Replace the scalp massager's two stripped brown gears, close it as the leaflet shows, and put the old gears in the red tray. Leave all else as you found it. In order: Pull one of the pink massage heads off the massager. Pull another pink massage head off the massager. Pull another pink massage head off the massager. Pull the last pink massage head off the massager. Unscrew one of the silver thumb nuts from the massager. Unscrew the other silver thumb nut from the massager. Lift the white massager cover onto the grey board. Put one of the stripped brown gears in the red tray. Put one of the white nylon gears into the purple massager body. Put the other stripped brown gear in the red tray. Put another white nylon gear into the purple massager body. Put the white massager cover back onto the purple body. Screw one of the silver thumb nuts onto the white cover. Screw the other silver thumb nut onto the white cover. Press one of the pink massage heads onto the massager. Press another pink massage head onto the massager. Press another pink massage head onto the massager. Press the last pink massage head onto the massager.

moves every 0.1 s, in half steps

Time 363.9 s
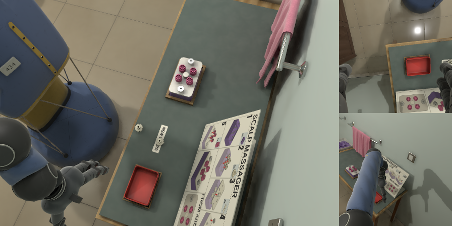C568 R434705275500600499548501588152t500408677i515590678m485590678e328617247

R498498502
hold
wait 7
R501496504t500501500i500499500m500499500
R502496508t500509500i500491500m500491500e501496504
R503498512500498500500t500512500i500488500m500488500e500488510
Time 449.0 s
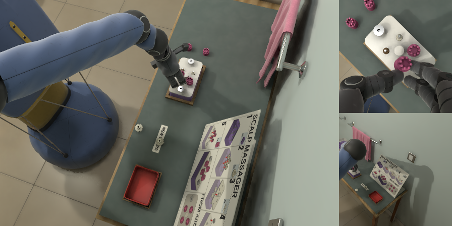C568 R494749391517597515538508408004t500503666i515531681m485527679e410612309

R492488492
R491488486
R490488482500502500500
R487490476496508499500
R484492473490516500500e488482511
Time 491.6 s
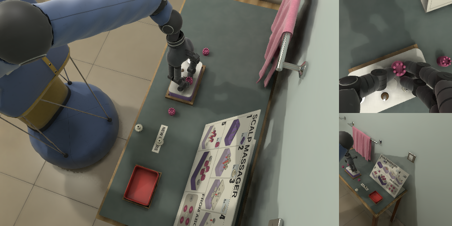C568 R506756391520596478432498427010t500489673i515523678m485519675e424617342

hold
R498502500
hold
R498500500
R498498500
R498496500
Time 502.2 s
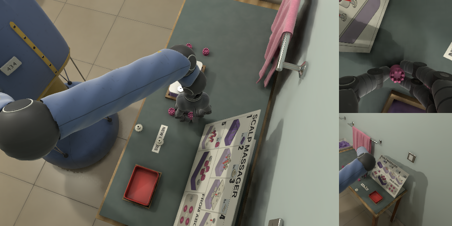C568 R510768357500600500400500497014t500481677i515517678m485516678e425638301

R498506500
hold
hold
Ri500490496
hold
R498500502
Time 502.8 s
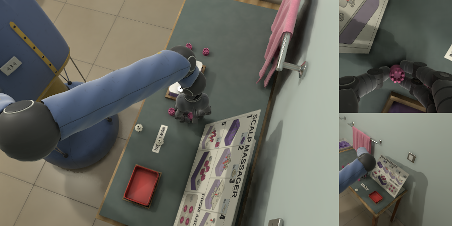C568 R510769357500600500400500497013t500481677i515517678m485516678e425639301

R498502502
hold
R500500502
hold
hold
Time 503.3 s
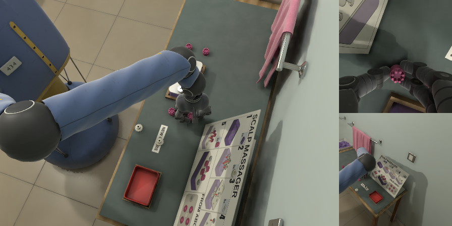C568 R510770357500600500400500497013t500481676i515517678m485516678e425639301

Rt500509497i500492497m500494498
Rt500503499i500497499m500498499
Rt500499500i500501500m500501500
Rt500498500i500502500m500502500
Rt500496500i500503500m500503500
Rt500495500i500504500m500504500
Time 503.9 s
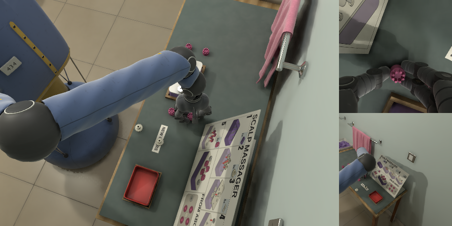C568 R510770357500600500400500497018t500479676i515520678m485519678e425639301

Rt500491500i500508500m500508500
Rt500491500i500508500
Ri500507500
Rt500496501i500505500m500502500
Rt500500501i500501500
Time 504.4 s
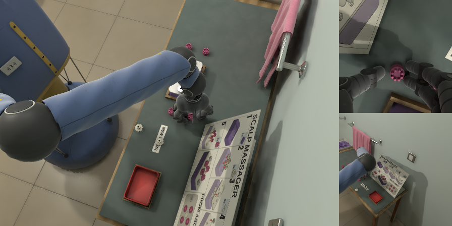C568 R510770357500600500400500497035t500470676i515528678m485526678e425639301

Rt500503499i500497499m500497499
Rt500509497i500491498m500493498
Rt500514496i500488497m500489497
Rt500510497i500491498m500492498
Rt500494503i500505502m500506502
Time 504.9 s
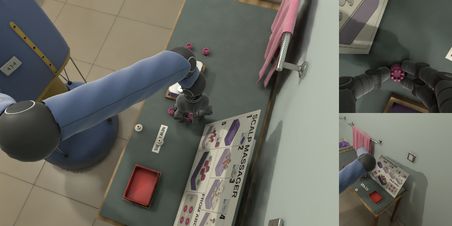C568 R510770357500600500400500497018t500479674i515520676m485519676e425639301

Rt500491503i500507502m500509502
Rt500491503i500508502m500509502
Rt500496502i500503501m500503501
R498498502t500498501
R498496502i500499500m500499500
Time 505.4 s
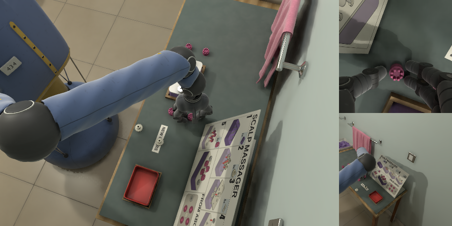C568 R510769357500600500400500497033t500472677i515527678m485527678e425639301

R500492502
R500488502
R498482502t500501500
R497478503
R498476502
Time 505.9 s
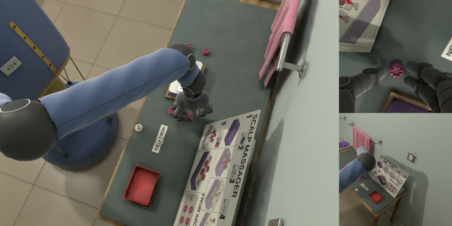C568 R510766357500600500400500497033t500472677i515527678m485527678e424637301

R499472504500502500500
R499468506500506500500
R498466509500512500500
R498466511500522500500
R497468513500530500500
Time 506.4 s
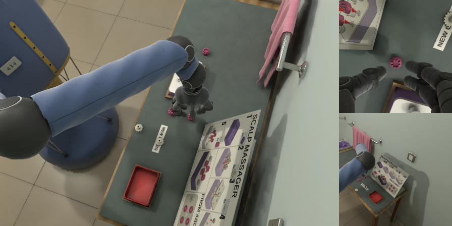C568 R509759358501600500400501507032t500472677i515527678m485527678e422634301

R496470517500534500500
R492472520500536502500e502498508
R493472522500536502500
R493472524498536500500
R493474522498536500500
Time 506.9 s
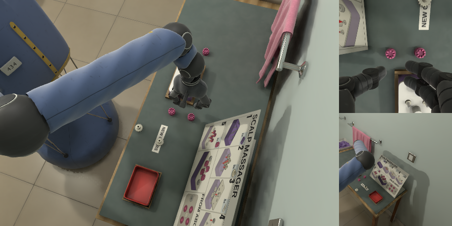C568 R508751363500600500409500542032t500472677i515527678m485527678e422633301

R491478524500536500500
R491480524500536500500
R490484529500536500500
R489488533500536502500e510506510
R489490535500534502500e506494519
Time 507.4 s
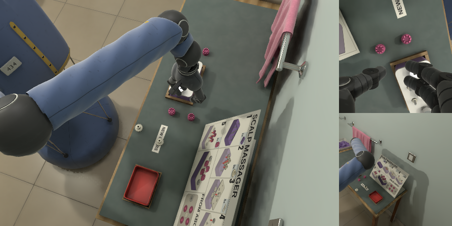C568 R506747369500600500426500567032t500472677i515527678m485527678e423634302

R489494535500534500500e503484524
R487498534500536500500
R486498532500536500500
R488500531500536500500
R490502531500532500500
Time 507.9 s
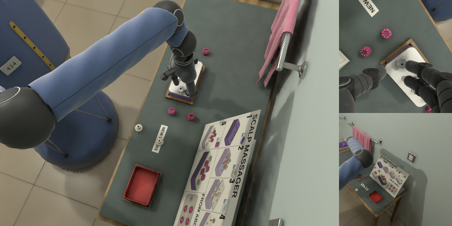C568 R503747377500600500451500587032t500472677i515527678m485527678e424633305

R492506528500528500500e512514510
R492508520500518500500
R495510513
R497510507
R499510504
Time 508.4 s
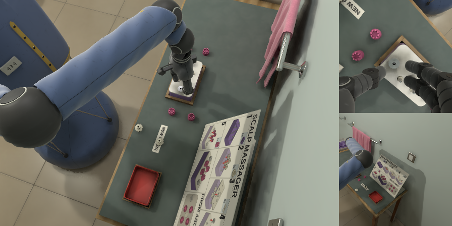C568 R502750381500600500464500593032t500472677i515527678m485527678e426636306

R499506504
R498504502
hold
hold
hold
R501500504t500503499i500498499m500498499
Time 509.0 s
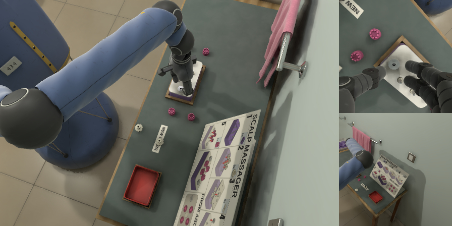C568 R502751381500600500464500593032t500472677i515527678m485527678e426636306

R501504504t500507498i500495499m500496499
R500506502t500503499i500498500m500498500
R498508500t500505498i500496499m500496499
R498510500t500498501i500500501m500500501
R498510502
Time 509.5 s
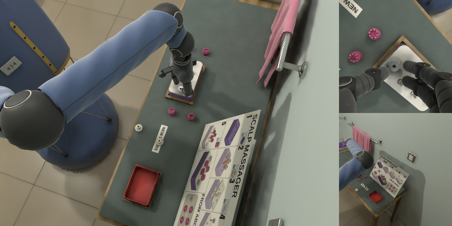C568 R502753381500600500464500593024t500477676i515523678m485523678e427638306

R500510502
R500510502i500501500
R498508502
R498506502
R498504502
